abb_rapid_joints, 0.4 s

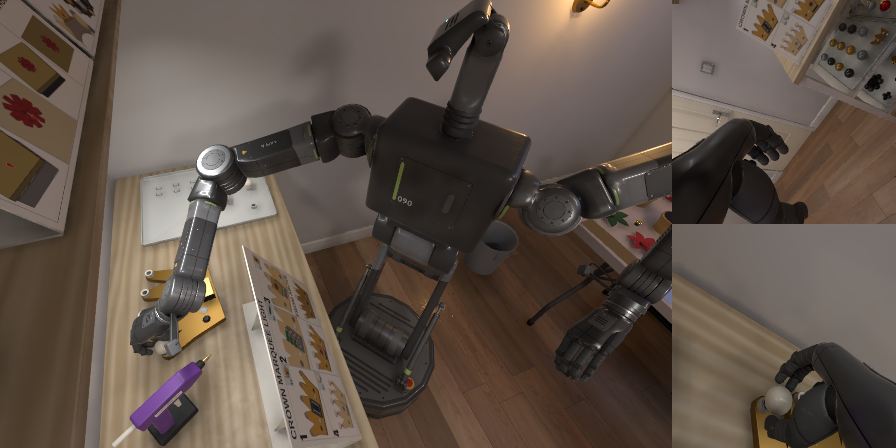R joints 67 49 -86 77 40 -69 88, 566 -399 64, -1 0 -100, 69 -72 0, 37, tips 15 21 124, 24 74 126, 6 72 125, -10 41 60, -22 41 54. L joints 39 138 -114 139 57 26 -30, 113 434 162, 36 27 -89, -77 63 -11, 60, tips 15 -9 124, 21 -84 125, 4 -84 125, -12 -85 122, -27 -84 111. Torso joints 375. Base. Camera 632 90 896, -58 -31 -75, -53 85 5
T_ROB_R: MoveAbsJ [67.4,48.9,-86.2,76.8,39.7,-68.5,88.1], vmax, fine, tool0;
T_ROB_R: g_MoveTo 37.3;
T_ROB_R: Set_thumb [15.5,20.7,124.3];
T_ROB_R: Set_index [24.2,73.8,125.6];
T_ROB_R: Set_middle [5.6,72.1,124.7];
T_ROB_R: Set_ring [-10.0,40.8,59.5];
T_ROB_R: Set_little [-22.0,41.1,53.6];
T_ROB_L: MoveAbsJ [39.2,138.2,-114.1,138.8,57.2,26.2,-30.2], vmax, fine, tool0;
T_ROB_L: g_MoveTo 60.1;
T_ROB_L: Set_thumb [15.3,-9.3,124.4];
T_ROB_L: Set_index [21.0,-84.5,125.4];
T_ROB_L: Set_middle [4.1,-84.2,125.1];
T_ROB_L: Set_ring [-12.4,-85.1,121.6];
T_ROB_L: Set_little [-26.6,-83.6,110.7];
Set_torso [375.0];
Set_base [0.0,0.0,0.0];

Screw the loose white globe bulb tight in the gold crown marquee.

T_ROB_R: MoveAbsJ [70.3,57.4,-92.5,77.6,56.8,-38.2,43.9], vmax, fine, tool0;
T_ROB_R: g_MoveTo 37.1;
T_ROB_R: Set_thumb [15.1,20.9,124.3];
T_ROB_R: Set_index [23.2,73.5,125.6];
T_ROB_R: Set_middle [6.6,73.1,125.8];
T_ROB_R: Set_ring [-9.9,39.9,65.1];
T_ROB_R: Set_little [-21.4,38.7,59.5];
T_ROB_L: MoveAbsJ [39.1,138.4,-113.9,138.8,57.1,26.3,-30.0], vmax, fine, tool0;
T_ROB_L: Set_thumb [15.4,-9.0,124.4];
T_ROB_L: Set_index [21.0,-84.1,125.6];
T_ROB_L: Set_middle [4.1,-84.0,124.8];
T_ROB_L: Set_ring [-12.4,-85.8,121.6];
T_ROB_L: Set_little [-27.5,-86.8,109.2];
Set_base [0.1,0.1,0.0];
